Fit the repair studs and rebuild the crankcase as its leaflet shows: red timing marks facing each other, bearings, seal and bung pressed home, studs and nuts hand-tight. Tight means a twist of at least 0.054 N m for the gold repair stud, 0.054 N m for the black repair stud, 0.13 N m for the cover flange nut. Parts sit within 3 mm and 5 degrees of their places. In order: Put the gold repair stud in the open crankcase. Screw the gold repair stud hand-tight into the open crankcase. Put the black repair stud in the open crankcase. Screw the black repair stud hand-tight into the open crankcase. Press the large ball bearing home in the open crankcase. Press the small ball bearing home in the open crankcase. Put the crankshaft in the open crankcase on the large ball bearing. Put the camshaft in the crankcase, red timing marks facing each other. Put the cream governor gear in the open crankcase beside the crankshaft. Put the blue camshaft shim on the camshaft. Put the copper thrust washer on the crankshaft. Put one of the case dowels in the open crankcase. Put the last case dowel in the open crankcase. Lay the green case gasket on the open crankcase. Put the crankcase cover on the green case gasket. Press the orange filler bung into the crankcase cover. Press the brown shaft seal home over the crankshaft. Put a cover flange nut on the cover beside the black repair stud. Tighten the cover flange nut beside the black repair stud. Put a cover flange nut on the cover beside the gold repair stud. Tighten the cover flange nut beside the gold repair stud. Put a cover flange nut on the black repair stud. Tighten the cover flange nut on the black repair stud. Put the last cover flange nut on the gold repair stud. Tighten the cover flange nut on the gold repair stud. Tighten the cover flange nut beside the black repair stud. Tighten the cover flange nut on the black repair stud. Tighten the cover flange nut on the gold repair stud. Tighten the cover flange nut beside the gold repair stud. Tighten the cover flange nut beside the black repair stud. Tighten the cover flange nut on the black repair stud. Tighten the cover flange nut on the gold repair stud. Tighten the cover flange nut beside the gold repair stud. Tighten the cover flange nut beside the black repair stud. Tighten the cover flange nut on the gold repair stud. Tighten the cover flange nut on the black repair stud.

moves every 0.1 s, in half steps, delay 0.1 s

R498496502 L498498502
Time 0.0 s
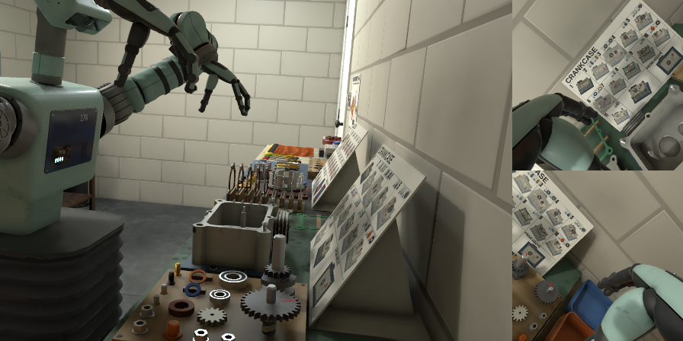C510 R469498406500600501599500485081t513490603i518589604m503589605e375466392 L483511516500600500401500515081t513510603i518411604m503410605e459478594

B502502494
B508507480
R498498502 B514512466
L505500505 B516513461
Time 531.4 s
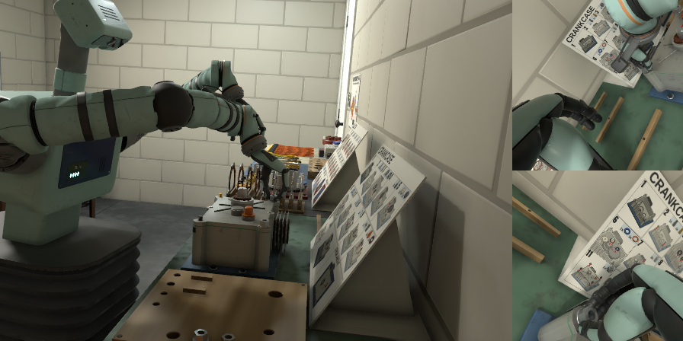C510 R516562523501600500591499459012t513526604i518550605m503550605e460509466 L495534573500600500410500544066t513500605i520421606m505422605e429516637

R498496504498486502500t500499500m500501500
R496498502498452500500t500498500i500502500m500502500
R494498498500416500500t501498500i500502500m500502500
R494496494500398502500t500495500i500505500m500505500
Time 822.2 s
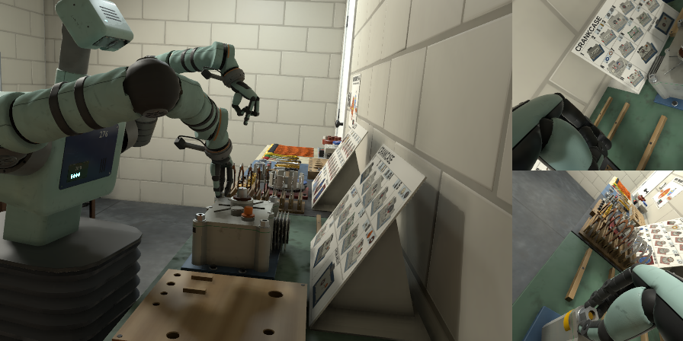C510 R482563527499600500542501591011t512526605i518550606m504551606e459500436 L494522573500600500411500545000t518463567i514460605m505463562e415489627

R496498498502554500500t502516495i499487495m500494497
Rt503528487i498479490m501488494
Rt503528486i498480490m501486494
Rt502522489i498489494m501488495
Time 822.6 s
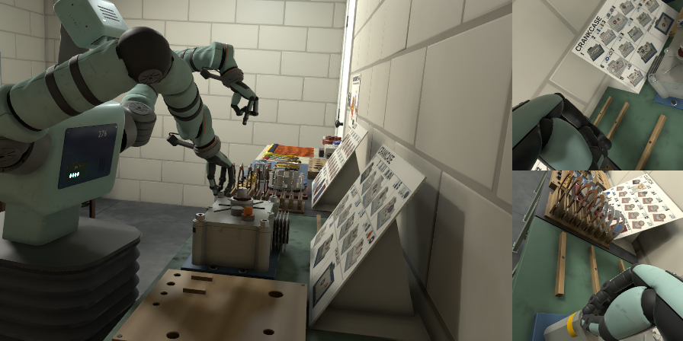C510 R481563528499600501568500573000t513535603i517537601m503551606e455487443 L494522573500600500411500545000t518463567i514460605m505463562e415489627

Rt504517492i500496498m501487495
Ri500500499
R514506497t505503499i501506503m502487495
R504500494t503484507i501515505m500499498
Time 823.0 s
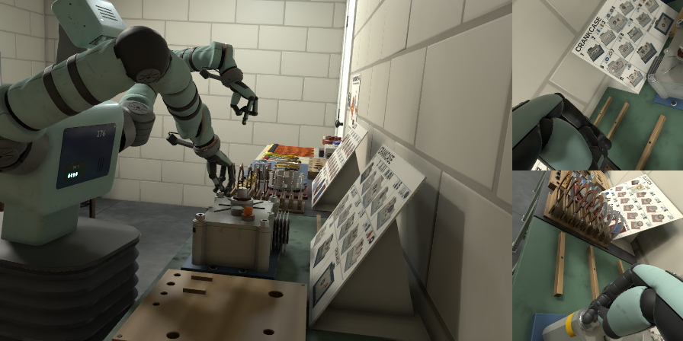C510 R482562528499600501568500573000t511551595i517532598m503549605e455487444 L495522573500600500411500545000t518463567i514460605m505463562e415489627

Rt501472510i502522507m500507500
Rt501474508i501523507m501510502
hold
R498508500498500500500t502489502
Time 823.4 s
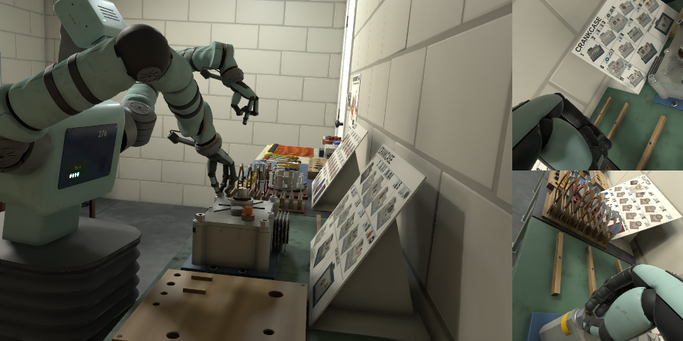C510 R482561527499600501568500573014t512528604i518553605m503555605e454486443 L494522572500600500411500545000t518463567i514460605m505463562e415489627

Rt501496500i499502500
hold
R496496498500496500500
R496496496500476500500
